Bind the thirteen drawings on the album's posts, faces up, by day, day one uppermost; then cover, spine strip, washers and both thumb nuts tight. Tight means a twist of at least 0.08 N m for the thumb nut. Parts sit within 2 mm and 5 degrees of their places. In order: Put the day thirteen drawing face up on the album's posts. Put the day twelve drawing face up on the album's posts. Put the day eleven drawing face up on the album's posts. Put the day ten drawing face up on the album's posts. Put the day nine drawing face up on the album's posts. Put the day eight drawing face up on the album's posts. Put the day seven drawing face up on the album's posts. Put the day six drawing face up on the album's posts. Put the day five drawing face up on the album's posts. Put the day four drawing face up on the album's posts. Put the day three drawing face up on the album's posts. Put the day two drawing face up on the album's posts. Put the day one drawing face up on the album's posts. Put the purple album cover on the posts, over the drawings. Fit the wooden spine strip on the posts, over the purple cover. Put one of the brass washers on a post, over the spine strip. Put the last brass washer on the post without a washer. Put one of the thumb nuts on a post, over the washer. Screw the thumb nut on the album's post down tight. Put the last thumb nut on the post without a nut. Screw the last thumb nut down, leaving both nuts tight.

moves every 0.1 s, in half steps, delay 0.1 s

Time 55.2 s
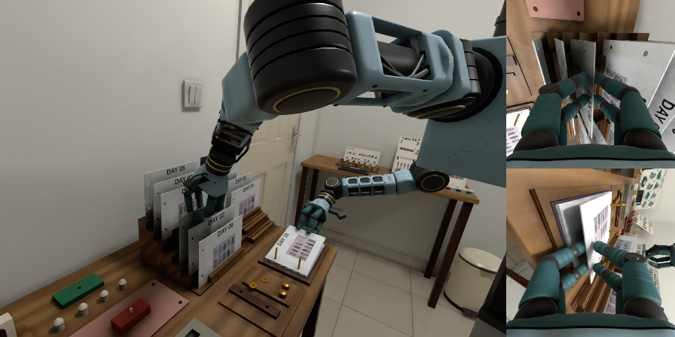C516 R550602428444548432470412463006t518490630i519511630m481511630r481489630e649549440 L471571388466592519420461547001t518508632i519491631m481491631r481509631e510489310

R522480522499498514500 L500470500480500470500t500493497i500509496m500509496r500492497
R519464517498496524500 L498450501476500459500t500481489i500527483m500527483r500475484
R515450514497494534500t500499500i500501500m500501500r500499501 L502432503474500455500t500471480i500540467m500541467r500462469
R514438512496492544500t500498500i500502500m500502500 L505410504480502463500t500469477i500542462m500542462r500460464
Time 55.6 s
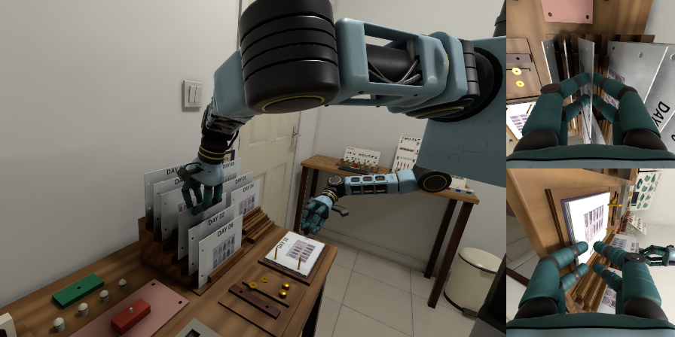C516 R553599432442543431477410463006t518489630i519511630m481511630r481489630e652549441 L470567387481598509415479549000t518506631i519493631m481493631r481506630e508490313

R513430511495492551500t500492501i500507501m500508501r500493501 L506396506486502473500
R513424511497492558500t500492501i500508501m500508501r500492501 L505392504t500471479
R513420511496492560500m500507501 L505396501495500491500
R512420512496492560500t500497500 L511412503494500494500
